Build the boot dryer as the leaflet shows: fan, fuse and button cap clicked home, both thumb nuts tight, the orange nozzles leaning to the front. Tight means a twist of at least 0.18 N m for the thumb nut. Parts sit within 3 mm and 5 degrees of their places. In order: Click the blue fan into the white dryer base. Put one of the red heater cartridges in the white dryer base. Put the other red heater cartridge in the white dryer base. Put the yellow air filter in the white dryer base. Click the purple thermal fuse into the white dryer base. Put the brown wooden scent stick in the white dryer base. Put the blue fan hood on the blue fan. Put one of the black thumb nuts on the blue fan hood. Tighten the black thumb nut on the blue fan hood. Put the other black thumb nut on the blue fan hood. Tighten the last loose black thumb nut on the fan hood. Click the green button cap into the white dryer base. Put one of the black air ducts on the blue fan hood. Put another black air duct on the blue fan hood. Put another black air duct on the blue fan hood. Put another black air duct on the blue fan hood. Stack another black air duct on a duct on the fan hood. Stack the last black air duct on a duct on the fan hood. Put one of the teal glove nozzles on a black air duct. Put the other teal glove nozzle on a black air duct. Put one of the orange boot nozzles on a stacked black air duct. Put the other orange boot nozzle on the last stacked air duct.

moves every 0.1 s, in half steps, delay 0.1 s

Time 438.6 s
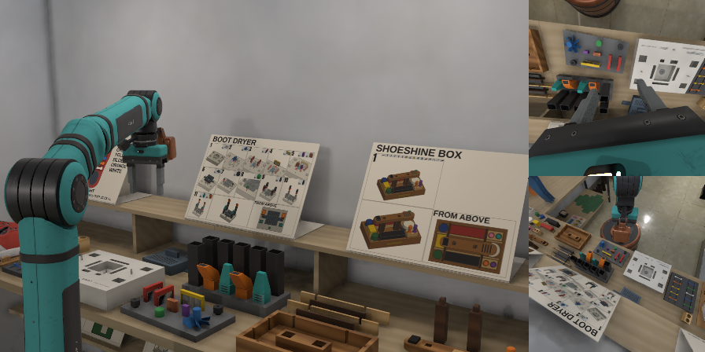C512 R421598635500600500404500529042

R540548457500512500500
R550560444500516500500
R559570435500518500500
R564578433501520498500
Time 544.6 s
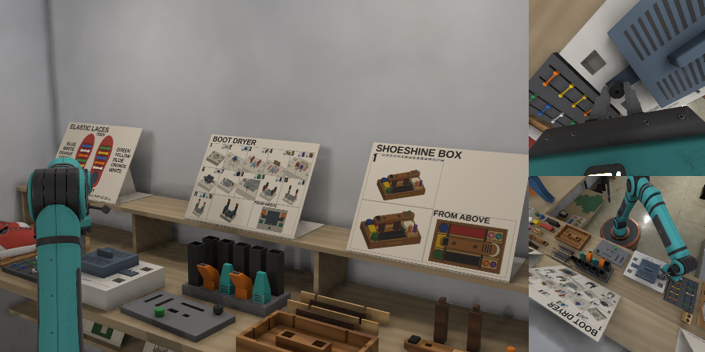C512 R355660694500600500536500407024

R503498497500602500500
R503498497500600500500
R503496497500586500500
R503496497501566498500
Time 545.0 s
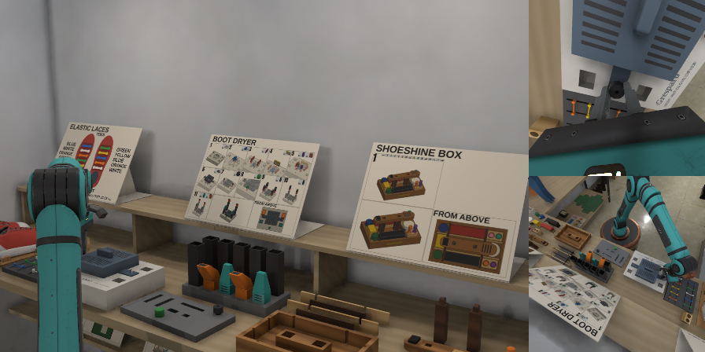C512 R355660694499600500475500403024

R503496497501538498500
hold
hold
hold
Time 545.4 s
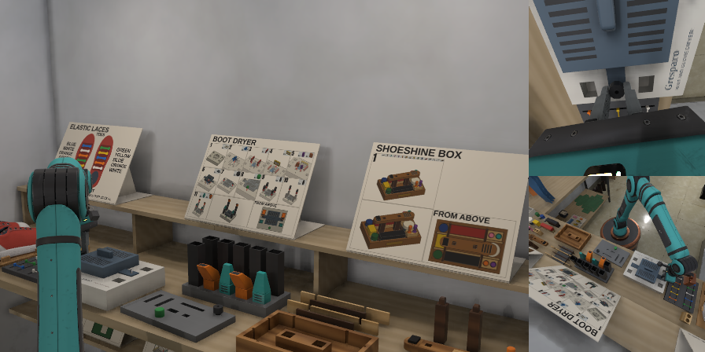C512 R355660694500600500453500412024

R503496497500516500497
R503496497500538500500
R503496497500566500500
R503496497500584500497
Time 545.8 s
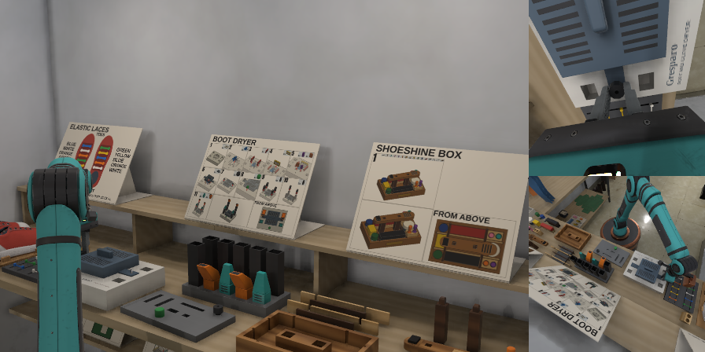C512 R355660694500600500437500422024

R503496497500596500500
R503496497500602500500
R502496496500602500500
R502496496500602500497
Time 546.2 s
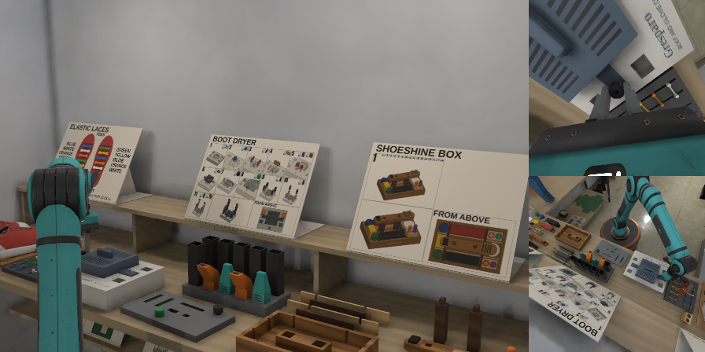C512 R355660694500600500404500472024

R502496496500602500500
R502496496500600500500
R502496496500586500500
R503496497500566500500
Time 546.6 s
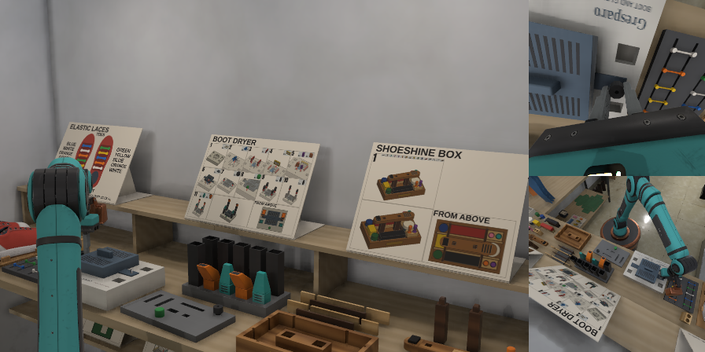C512 R356660694500600500405500531024

R502496496500538500500
hold
R502496496
hold
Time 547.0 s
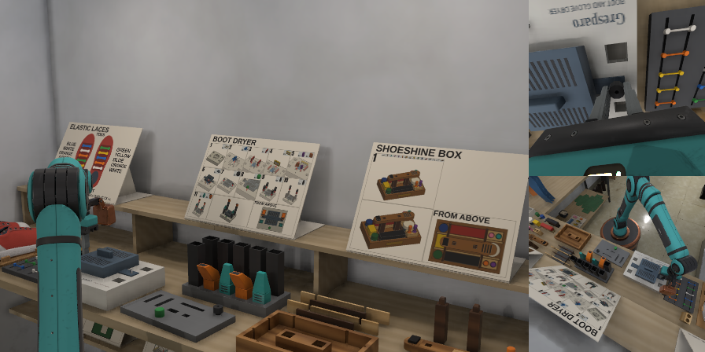C512 R356660694500600500412500547024

hold
R502496496500516500500
R502496496500538500500
R502496496500566500500
R502496496500584500500
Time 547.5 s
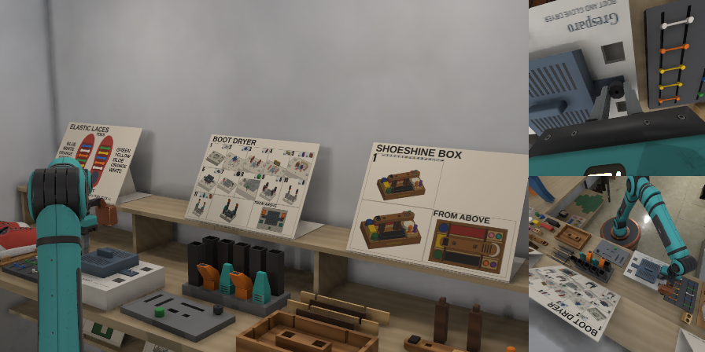C512 R356660694500600500422500563024

R502496496500596500500
R502496496500602500500
R502496496500602500500
R502496496499602502500
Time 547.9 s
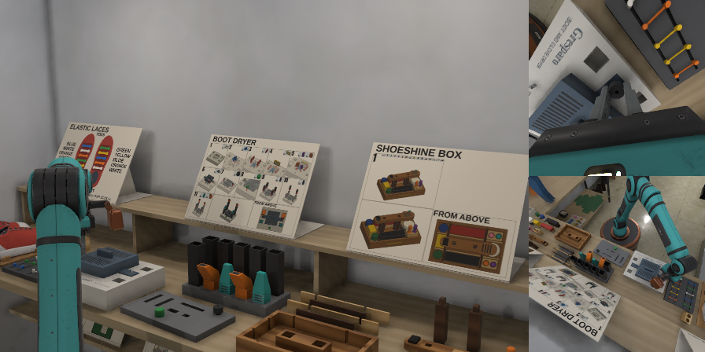C512 R356660694500600501479500598024

R502496496499602502500
R502496496499602502500
R501496498498602499500
R501496498498602499500
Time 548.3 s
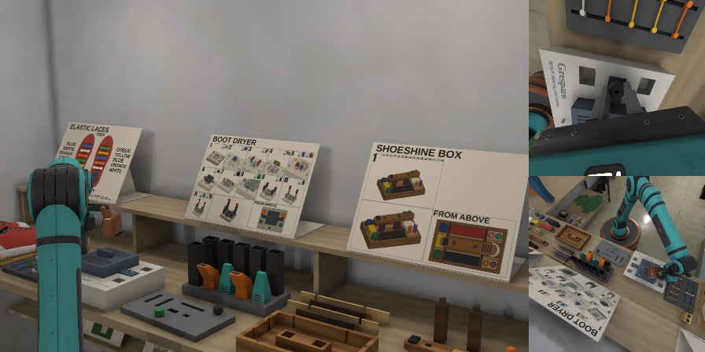C512 R356660694500600501533500594024

R501496498498602499500
R501496498500600500500
R501496498500584500500
R501496498499564502500
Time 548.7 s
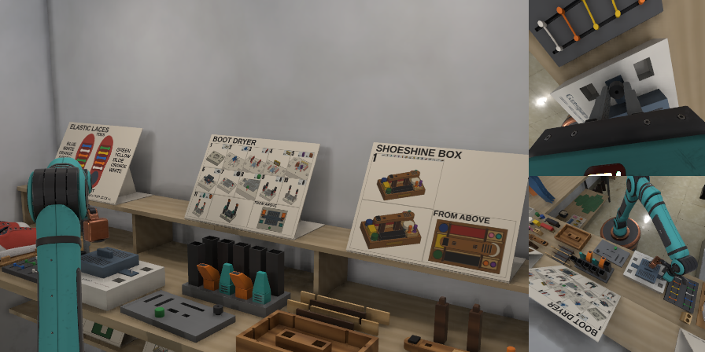C512 R356660694500600500581500558024

R501496498499538502500
hold
hold
hold
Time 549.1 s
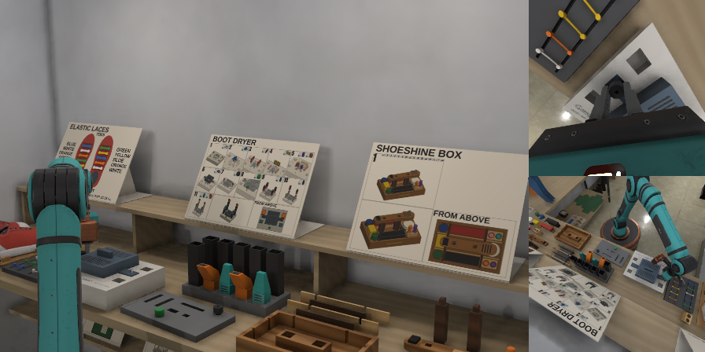C512 R356660694500600500590500544024

R501498498500500500511
hold
hold
hold
hold
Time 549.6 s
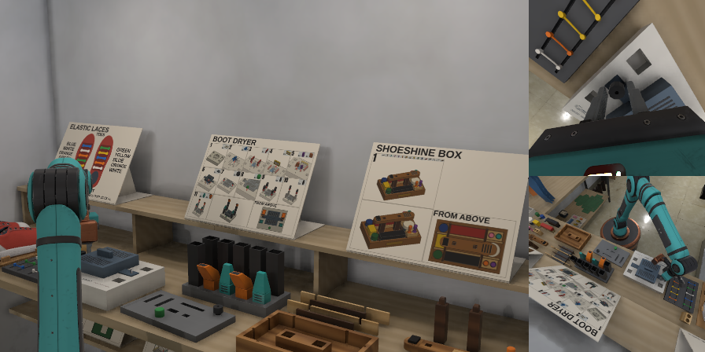C512 R356660694500600500590500544035

hold
R501498498502476501500
R501498498502450501500
R502498496500416500500
R503496497500392500500
R501496498500376500500
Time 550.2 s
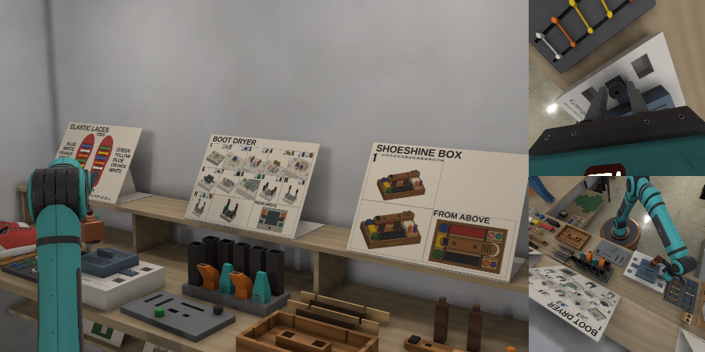C512 R356660694500600500563500577035

R501496498502370501500
R501496498502368501500
R502498496503368499500
R501496498501368498500
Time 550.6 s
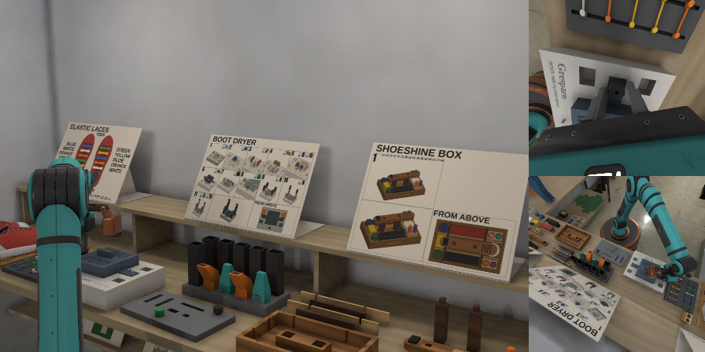C512 R356660694499600500498500600035

R501496498501370498500
R501496498500370500500
R503496497502370501500
R502496496502368501500
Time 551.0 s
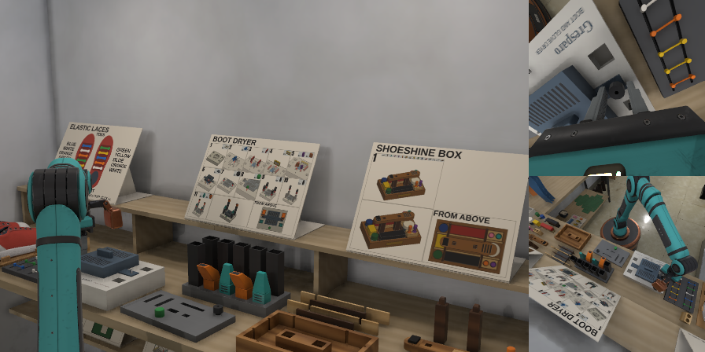C512 R356660694500600500427501568035

R501496498502368501500
R501498498500368500500
R501498498500370500500
R501498498500370500500
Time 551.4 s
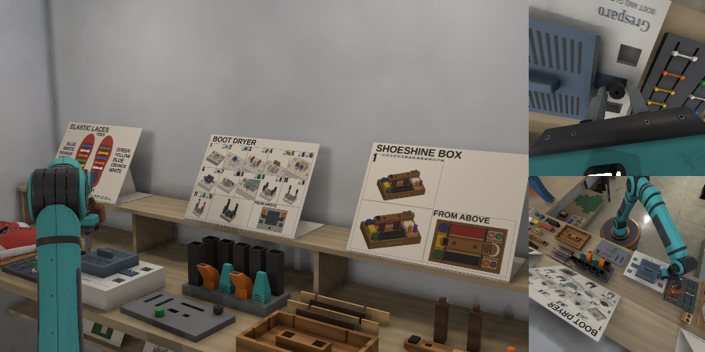C512 R356660694500600500400500493035

R501496498500370500500
R501496498500368500500
R503496499499368502500
R502496496499370502500
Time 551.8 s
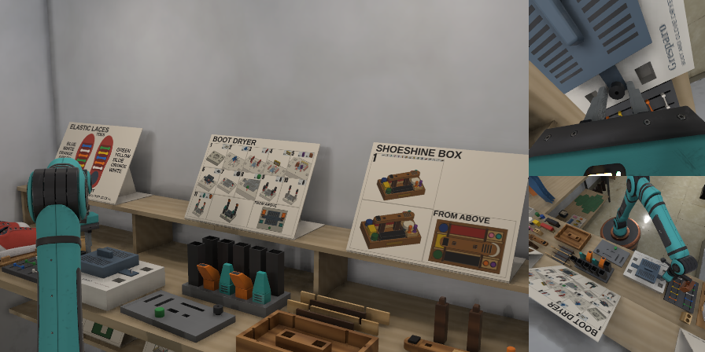C512 R356660694501600500436501423035

R503498499500370500500
R501498498500370500500
R501498498500368500500
R501496498500370500500
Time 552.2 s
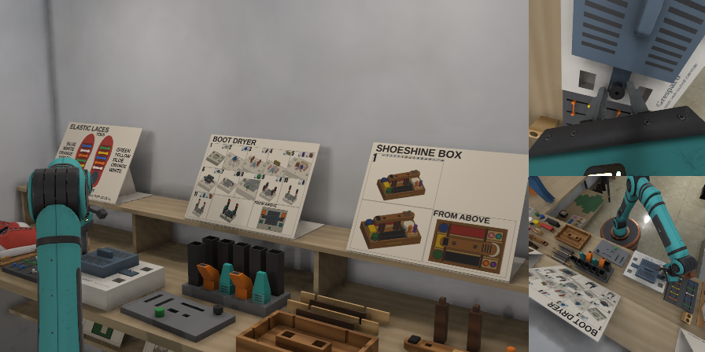C512 R356660694500600500521500402035

R502496496500370500500
R501496498500370500500
R501498498500372500500
R501498498500390500500
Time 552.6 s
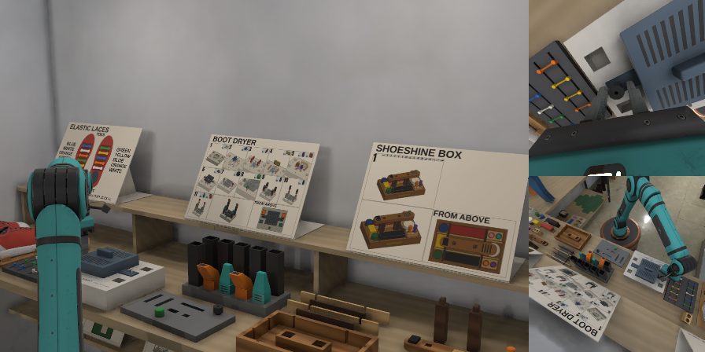C512 R356660694500600501579501439035

R502496496500416500500
R502496496500452500500
hold
hold
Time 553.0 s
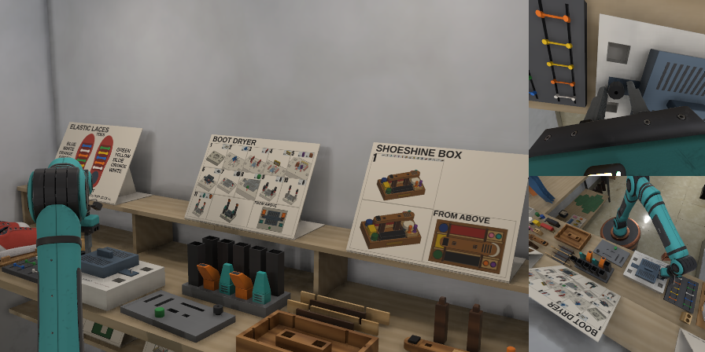C512 R356660693499600500598501482035

hold
R501496498
R501496498500500500497
hold
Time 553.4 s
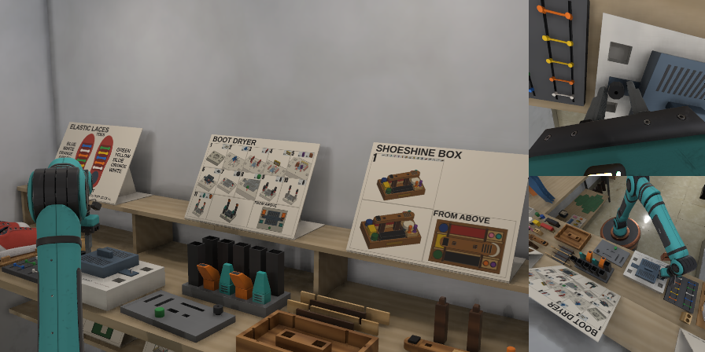C512 R356660694499600500598501483032

R501496498500500500497
hold
R501496498500500500497
hold
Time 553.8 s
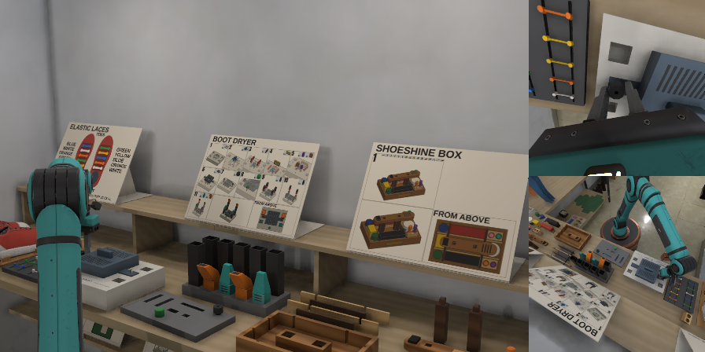C512 R356660694499600500598501483026

R501498498500500500497
hold
R502498496500500500497
R502498496500500500497
R502498496500500500497
hold
R502498496500500500497
hold
R502498496500502500500
R501498498500516500500
R501498498500536500500
R503498499500564500500
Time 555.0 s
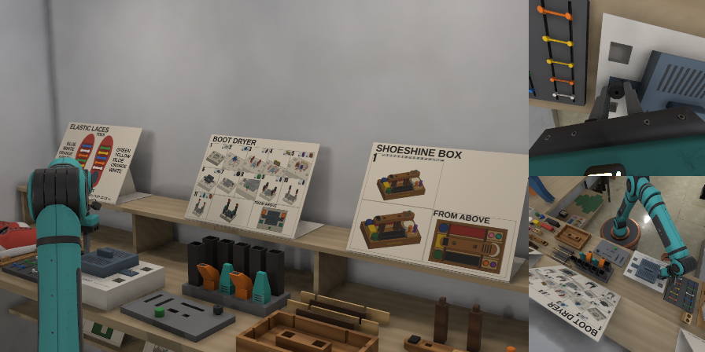C512 R356660694500600500597500474025

R503498499500586500497
R503498497500598500500
R502496496500602500500
R502496496500602500497
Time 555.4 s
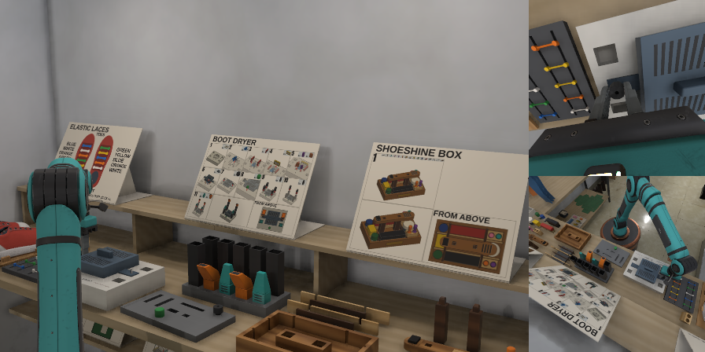C512 R356660694500600500574500433025

R501496498500602500497
R503496497500602500497
R503496497500602500497
R503496497500602500497
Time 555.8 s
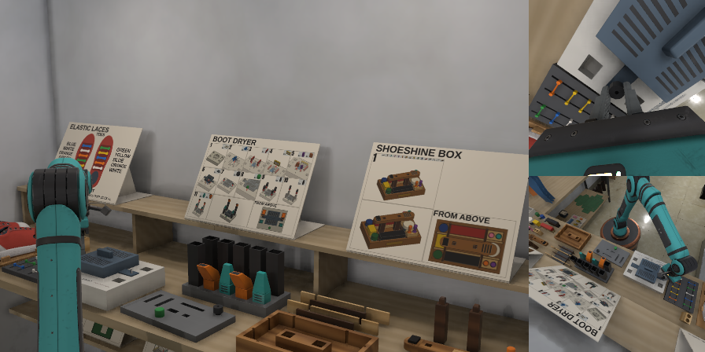C512 R355660694500600500520500402024

R503496497500602500500
R503496497500602500500
R503496497500598500497
R503496497500584500500
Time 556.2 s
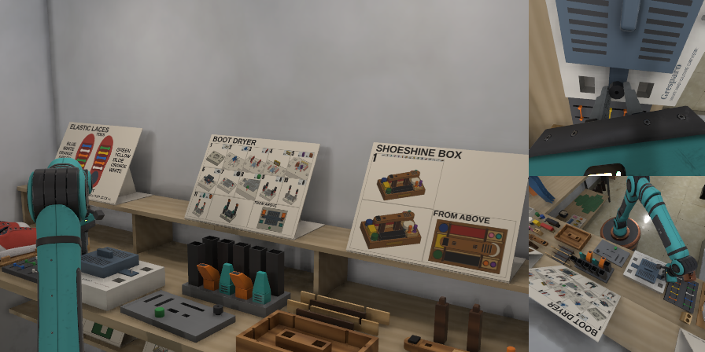C512 R355660694500600500452500412024

R503496497500564500500
R503496497500538500500
hold
hold
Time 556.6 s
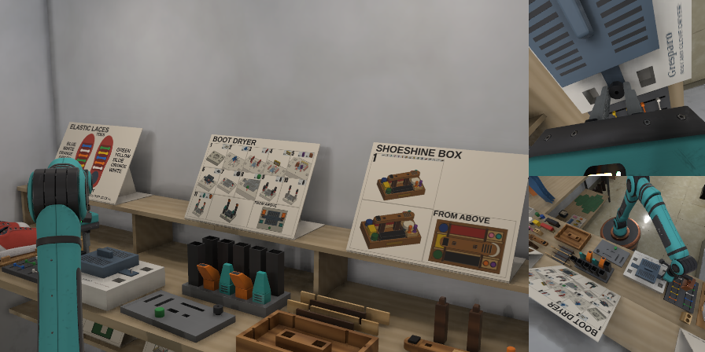C512 R355660694499600500429500430024

hold
R503496497501516498500
R503496497501536498500
R503496497500564500500
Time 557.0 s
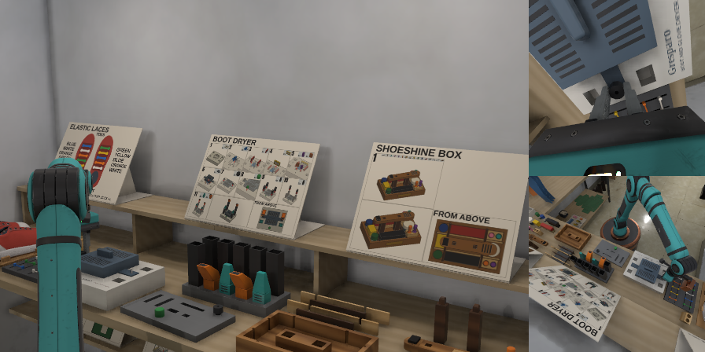C512 R355660694500600500425500434024

R503496497500584500500
R503496497500598500500
R503496497500602500500
R503496497500602500500
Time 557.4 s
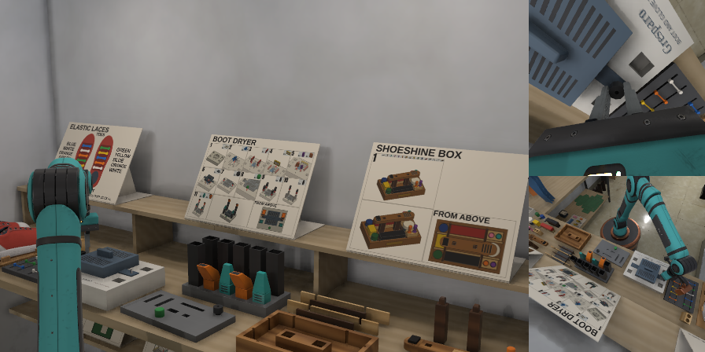C512 R356660694500600500401500488024

R502496496500602500500
R502496496500602500500
R502496496498598499500
R502496496498584499500
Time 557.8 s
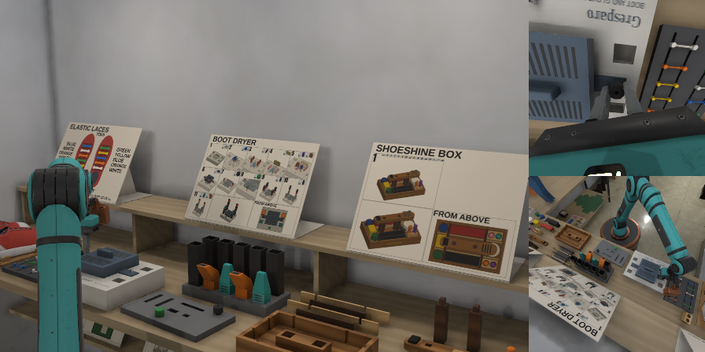C512 R356660694500600500409499541024

R502496496500564500500
R502496496500538500500
hold
hold
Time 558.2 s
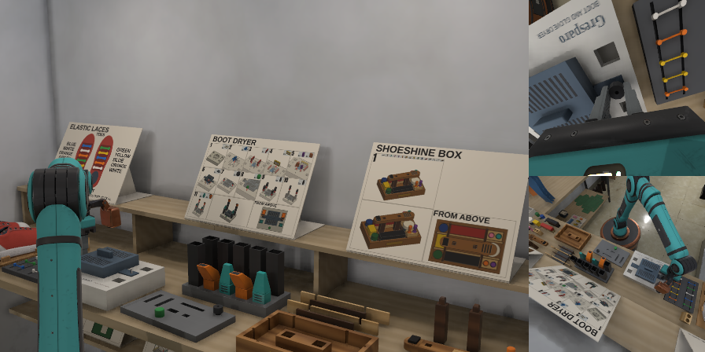C512 R356660694500600500430500571024

hold
R502496496500516500500
R502496496500536500500
R502496496500564500500
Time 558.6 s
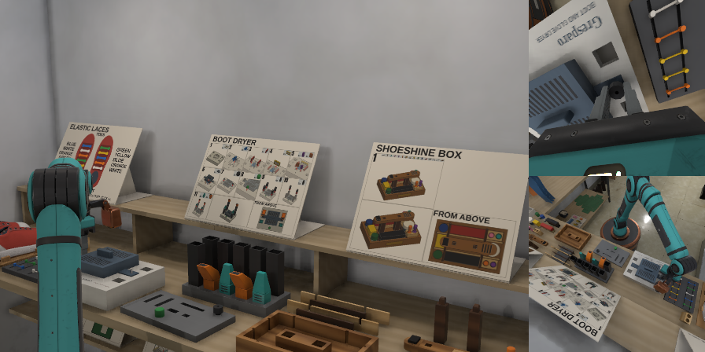C512 R356660694500600500434500575024

R502496496500582500500
R502496496500594500500
R502496496500598500500
R502496496500600500500
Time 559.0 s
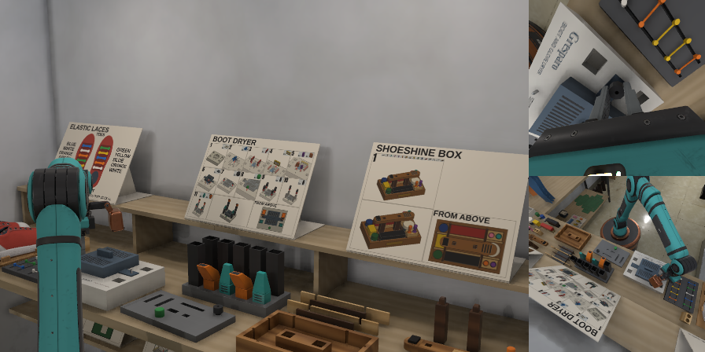C512 R356660694500600500478500598024

R502496496500600500500
R502496496500600500500
R502496496499600502500
R502496496499600502500
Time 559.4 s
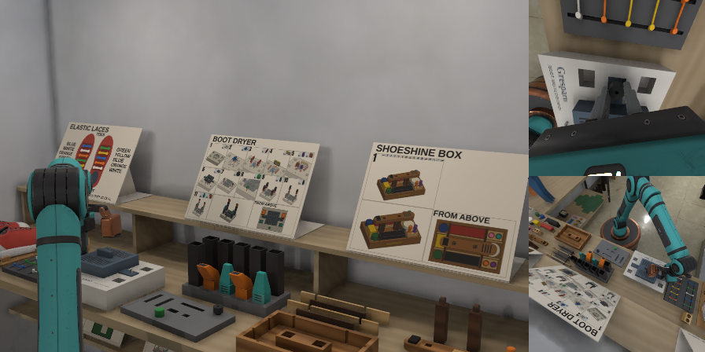C512 R356660694500600501546500589024

R502496496499598502500
R502496496498582499500
R502496496498564499500
R502496496498536499500
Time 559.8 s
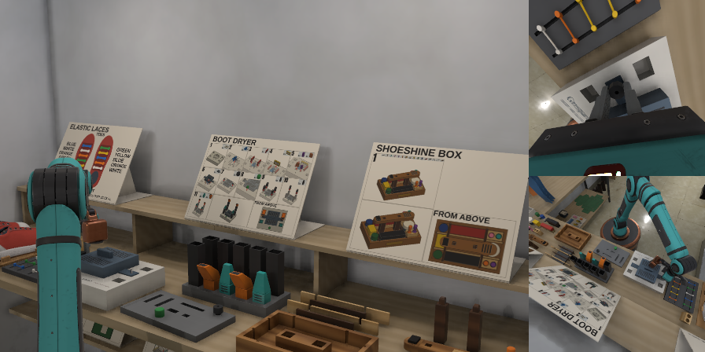C512 R356660694500600500582500557024

R502496496499516502500
hold
R502496496500500500500
hold
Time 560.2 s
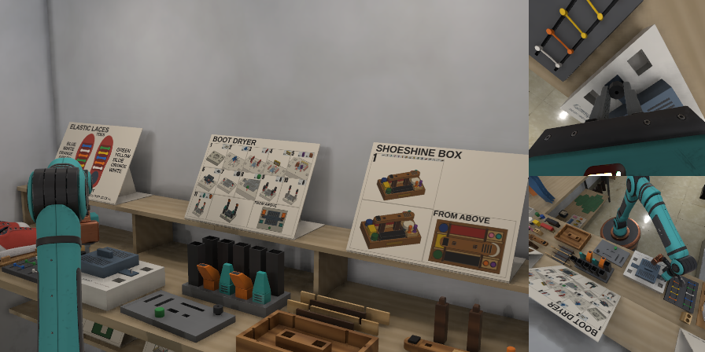C512 R356660694500600500588500547024

hold
R502496496500500500511
R501498498
hold
hold
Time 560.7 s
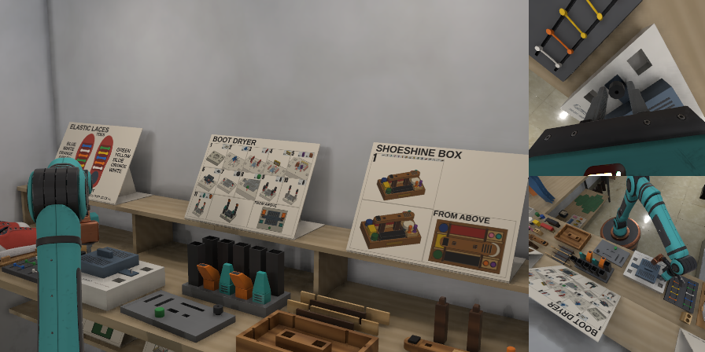C512 R356660694500600500588500547035

hold
hold
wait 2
R503496497500476500500
R503496497500450500500
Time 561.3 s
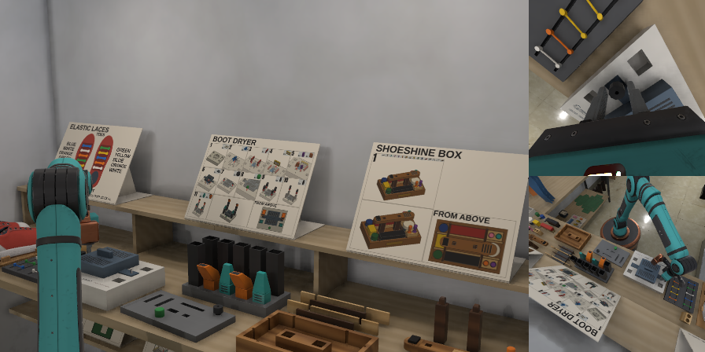C512 R356660694500600500588500547035

R503496497500414500500
R501496498500390500500
R501498498500374500500
R501498498500370500500
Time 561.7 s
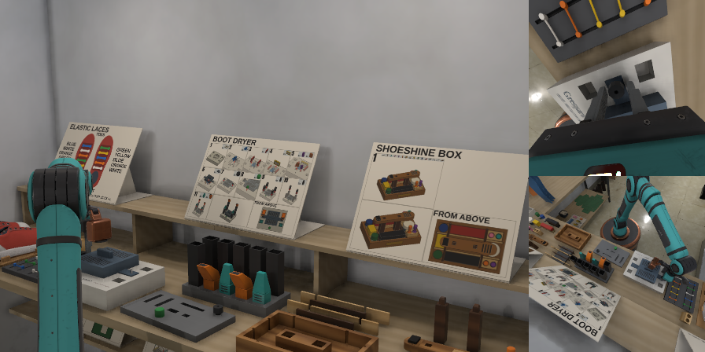C512 R356660694500600500543500590035

R501496498500368500500
R501496498502368501500
R499496497502368501500
R500498496502368501500
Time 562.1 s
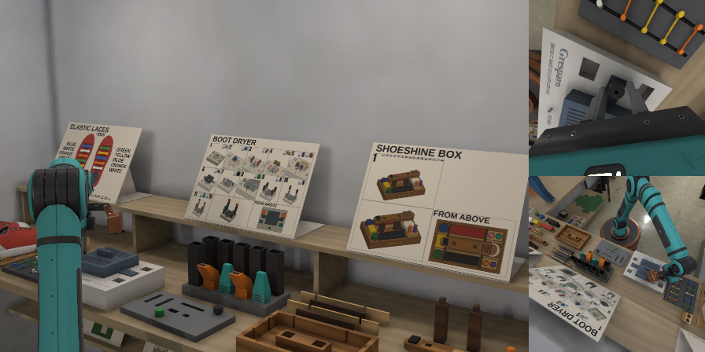C512 R356660694500600499474500597035

R501496498503368499500
R501496498502368501500
R501496498500368500500
R502496496500368500500
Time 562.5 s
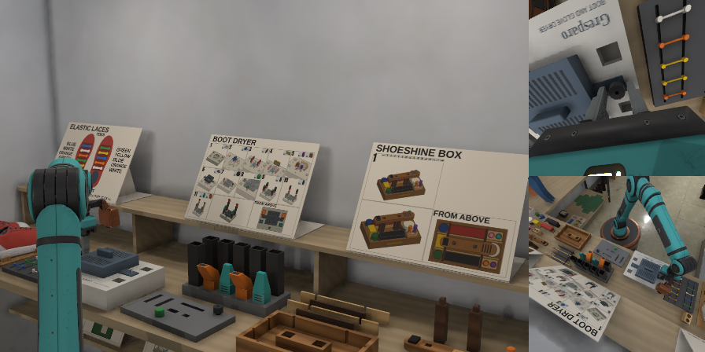C512 R356660694500600500412500547035

R503498497500368500500
R503496497502368501500
R503496499502368501500
R501496498502370501500
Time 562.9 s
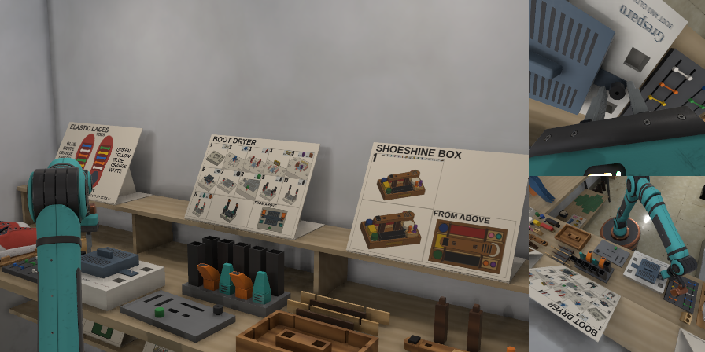C512 R356660694500600500405500468035

R501496498500370500500
R501498498500368500500
R501498498500368500500
R501498498500368500500
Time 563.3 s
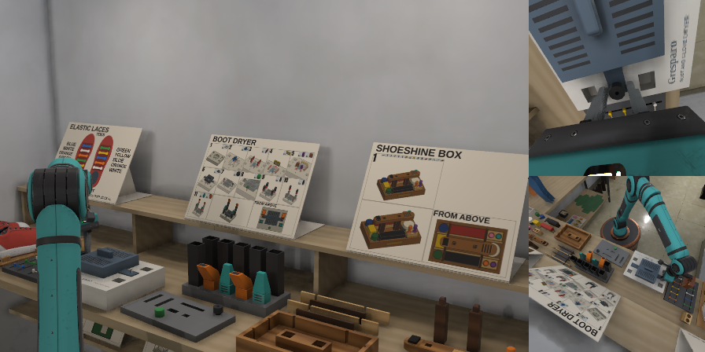C512 R356660694500600501458501409035

R502496496500368500500
R502496496498368499500
R502496496498368499500
R501498498498368499500
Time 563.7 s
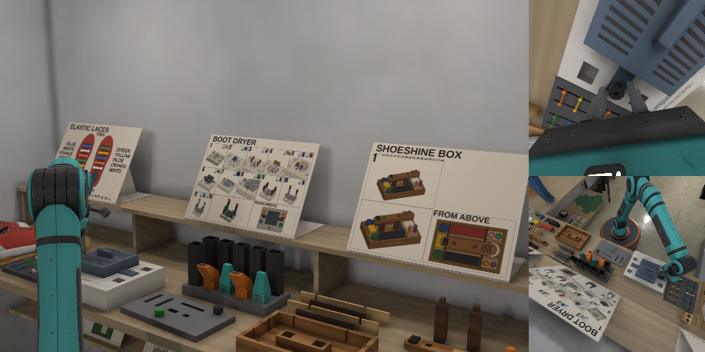C512 R356660693500600501537500407035

R501498498500368500500
R501496498500372500500
R501496498500392500500
R501496498500416500500
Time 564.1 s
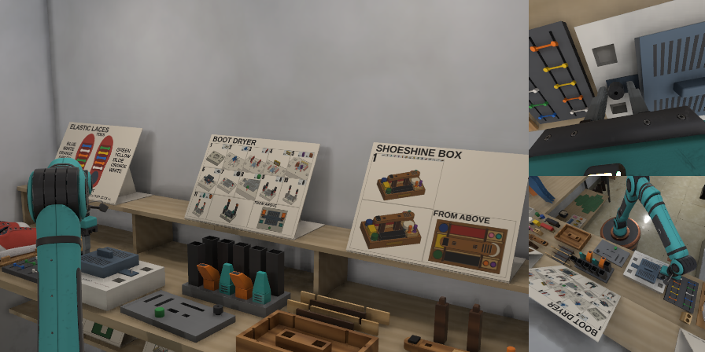C512 R356660693500600500592500462035

R501498498500452500500
R501496498500478500500
hold
hold
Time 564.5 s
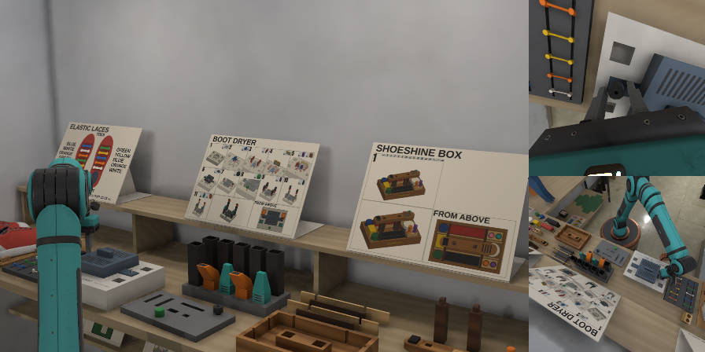C512 R356660693500600500600500490035

hold
R501498498500500500497
hold
R501498498500500500497
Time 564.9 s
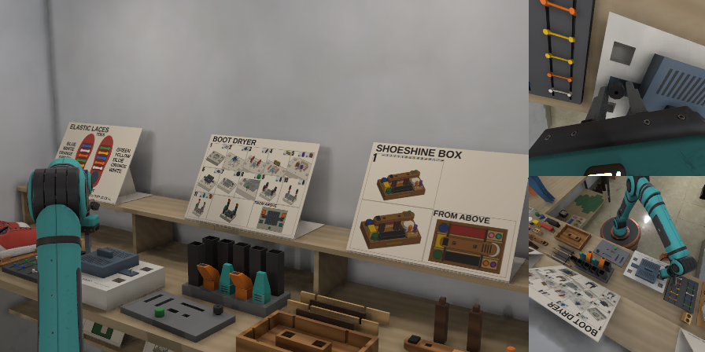C512 R356660694500600500600500490032

hold
R503496499500500500497
hold
R503496497500500500497
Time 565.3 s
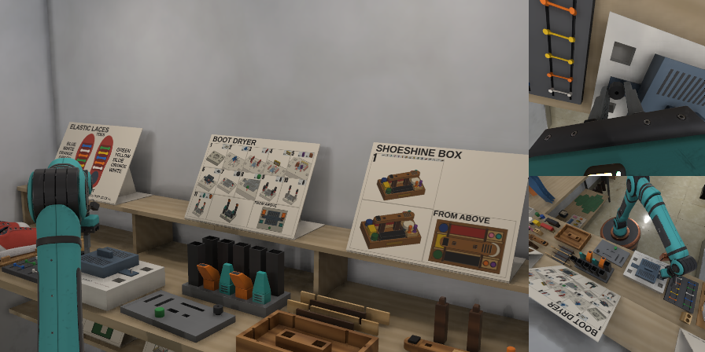C512 R356660694500600500600500490026

hold
R502496496500502500497
R502496496500500500497
R502496496500500500497
hold
R503496497500500500497
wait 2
R503496497500518500500
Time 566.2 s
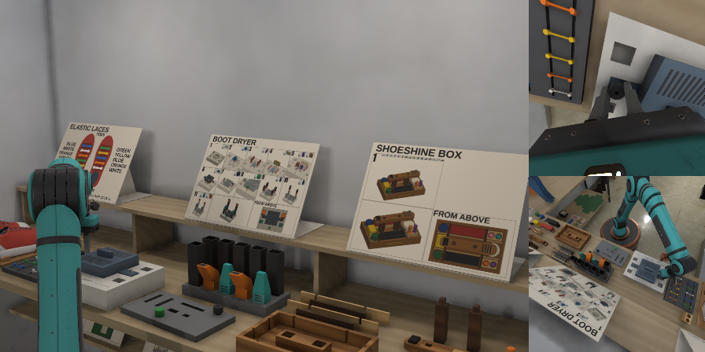C512 R356660694500600500600500490025

R503496497500538500500
R503496497500566500500
R503496497500586500500
R503496497500598500500
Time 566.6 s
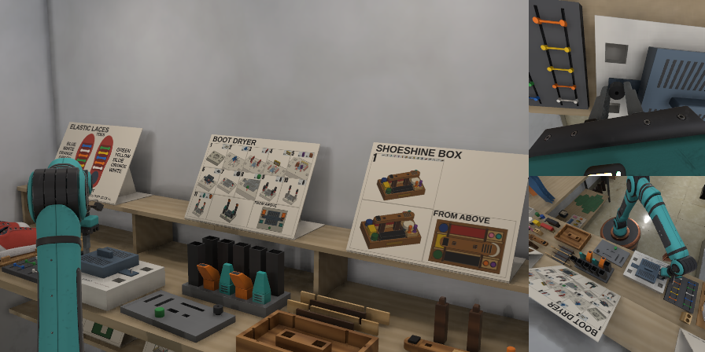C512 R356660694500600500591500459025

R503496497500602500500
R503496497500604500500
R502496496500604500500
R503496497500604500500
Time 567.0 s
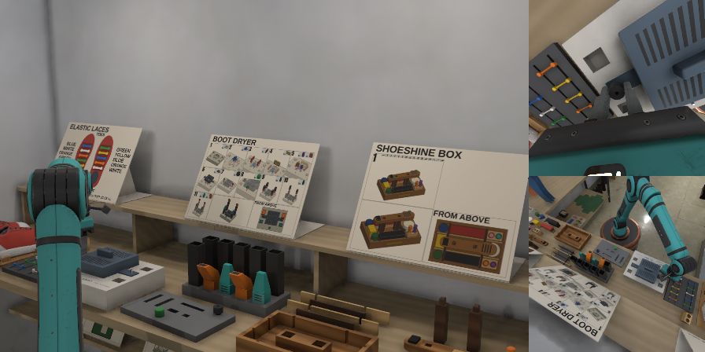C512 R356660694500600500549500413025

R503496497500600500500
R503496497500586500500
R502496496500566500500
R502496496500540500500
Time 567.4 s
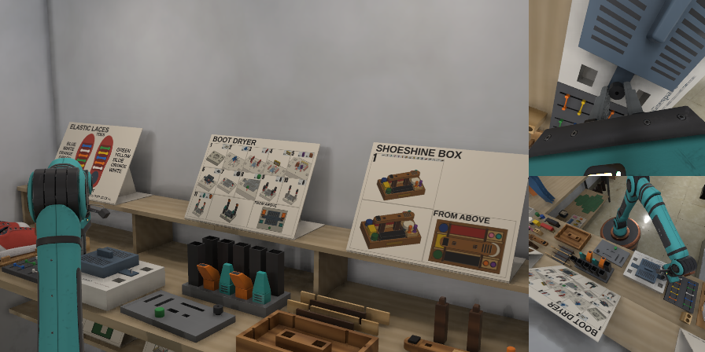C512 R356661694500600500498500400025

R502496496500518500497
hold
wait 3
R502496496500518500500
R501496498500538500500
